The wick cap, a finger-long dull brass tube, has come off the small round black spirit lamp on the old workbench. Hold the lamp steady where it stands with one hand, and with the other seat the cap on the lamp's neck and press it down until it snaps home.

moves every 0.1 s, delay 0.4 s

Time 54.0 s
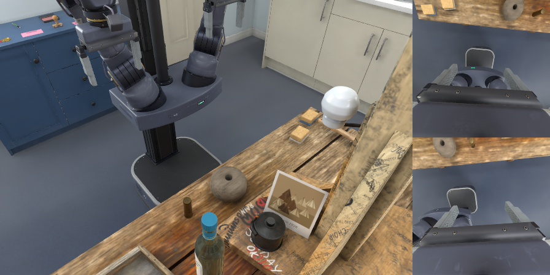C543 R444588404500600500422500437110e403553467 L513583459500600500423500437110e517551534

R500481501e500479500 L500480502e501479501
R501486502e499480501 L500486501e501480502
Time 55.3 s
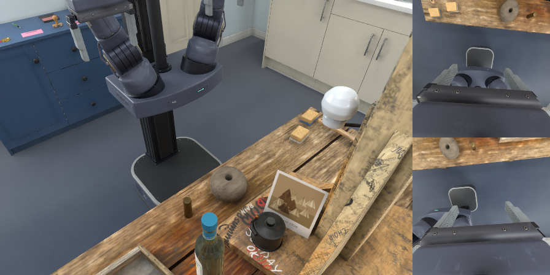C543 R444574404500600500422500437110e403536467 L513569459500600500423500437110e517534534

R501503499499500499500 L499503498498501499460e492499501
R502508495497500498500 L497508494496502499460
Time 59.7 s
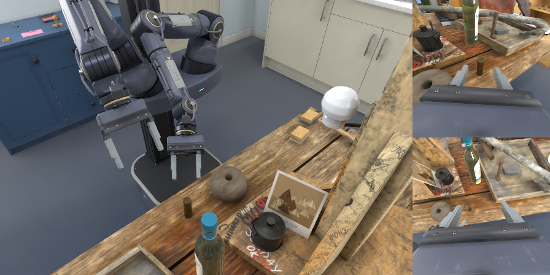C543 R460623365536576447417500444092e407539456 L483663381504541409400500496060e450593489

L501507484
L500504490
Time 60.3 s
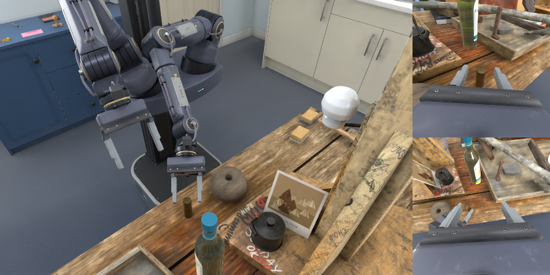C543 R460623364536576447417500444092e407539456 L484671365504541409400500496060e459603480

L501499501500500501460
L501499501500500501460
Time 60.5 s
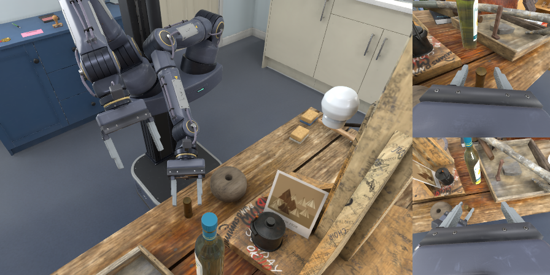C543 R460623364536576447417500444092e407539456 L484672364504541409400500496060e460604479

L500498501500500500460
hold
L500498501499500500460
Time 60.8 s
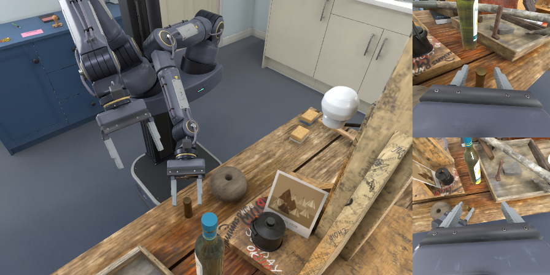C543 R460623364536576447417500444092e407539456 L484672364504541409400500496060e460604479

L500499502499500500460
L500500502500500500471
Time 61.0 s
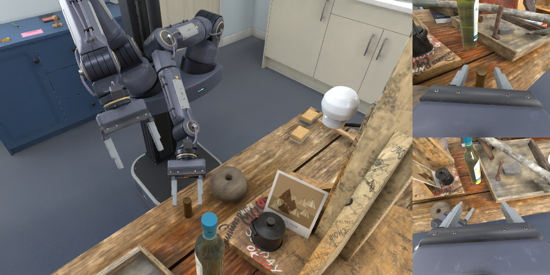C543 R460623364536576447417500444092e407539456 L485672364504541409400499496060e460604479

hold
hold
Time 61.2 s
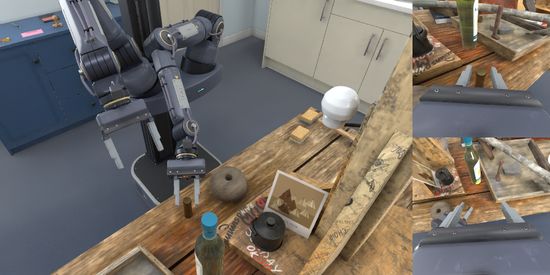C543 R460623364536576447417500444092e407539456 L484671364504541409400500496037e460604479

hold
hold
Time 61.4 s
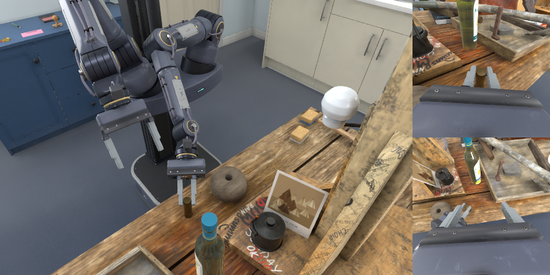C543 R460623364536576447417500444092e407539456 L484671364504540409400500496024e460604479

hold
L501490501
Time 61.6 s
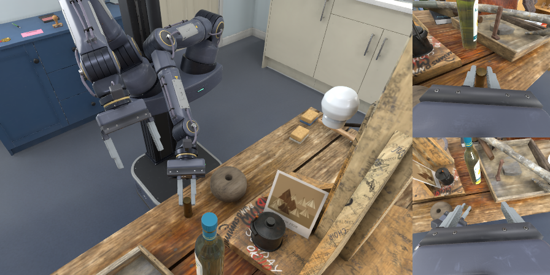C543 R460623364536576447417500444092e407539456 L484671364504540409400500496024e460604479

L501480501
L503466499
L506460499
L507463498
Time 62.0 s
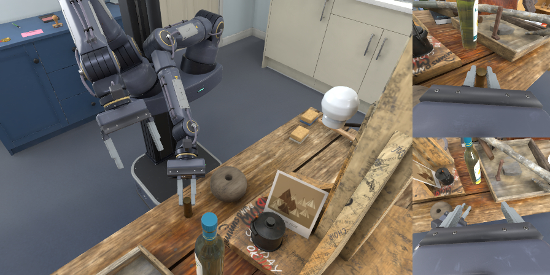C543 R460623364536576447417500444092e407539456 L484671364504541409400500496024e460604479

L505475499
L503486500e504492501
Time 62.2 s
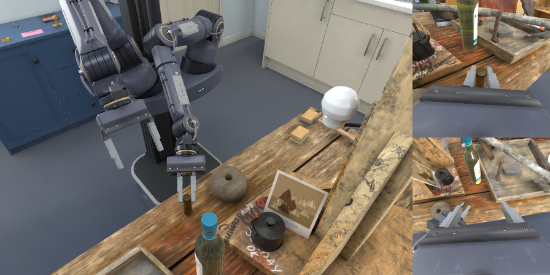C543 R460623364536576447417500444092e407539456 L485666364504541409400500496024e461600480

hold
L500498501
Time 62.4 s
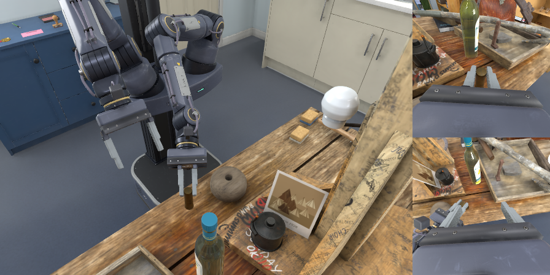C543 R460623364536576447417500444092e407539456 L486657363504540409400500496024e463593480

hold
L501498501
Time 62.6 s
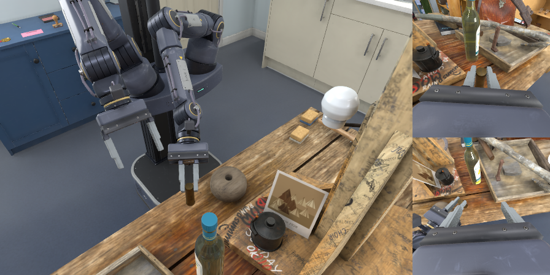C543 R460623364536576447417500444092e407539456 L487653363504541409400500496024e466588480

L506496500
R501499501 L512493499500499499500
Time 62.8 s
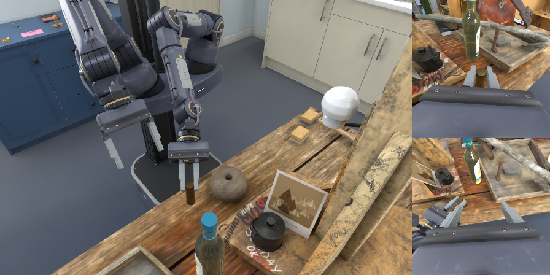C543 R460623364536576447417500444092e407539456 L487653363504541409400500496024e466587481

R506502500499499499500 L522488496500498498500
R512506498498496498500 L532482493500498497500
R522512495496493496500 L541478492500497496500
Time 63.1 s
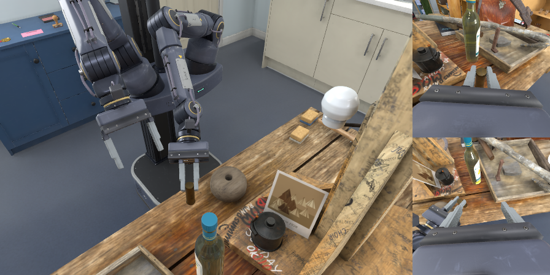C543 R460623364536576447417500444092e407539456 L487653363504541409400500496024e466587481

R532517492494491494500 L547474490500497495500
R540522490493488492500 L548474490501497495500
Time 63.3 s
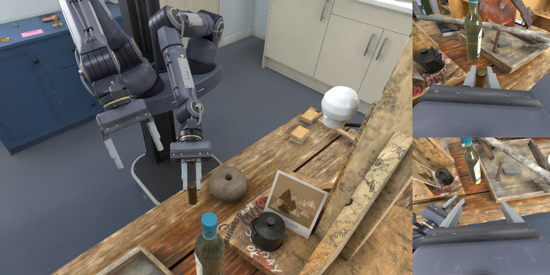C543 R460623364536576447417500444092e407539456 L490652362504541409400500495024e468586480

R546524488492486491500 L548474489501496495500
R548526488491486490500 L544477487500496496500
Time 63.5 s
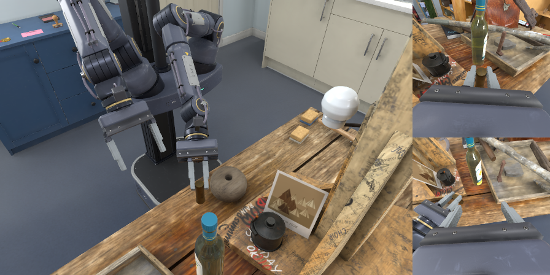C543 R462624364539575447419500442092e407540454 L496648361507541409400502494024e473584479

R549525488490486490500 L538483485500497496500
R547524489491486490500 L531490482500498496500
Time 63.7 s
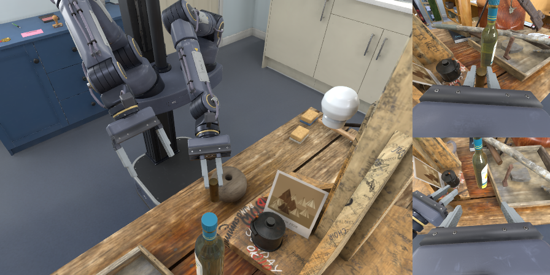C543 R467627362543572446421501438092e408542448 L503644359510541409400505492024e481581478

R546524490492487491500 L526495479500498497500
R543525492493490492500 L519500479499498498500
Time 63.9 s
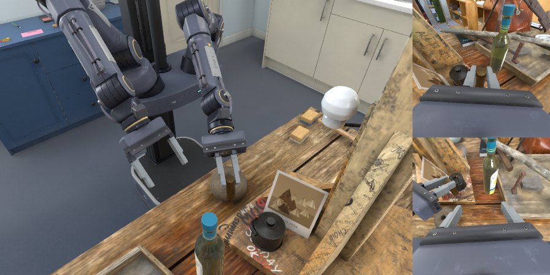C543 R479634359555565448430502429092e405550438 L516638356514541410401510489024e491578477

R543527495495492494500 L515502481499498498500
R539527497497496497500 L509502487500499498500
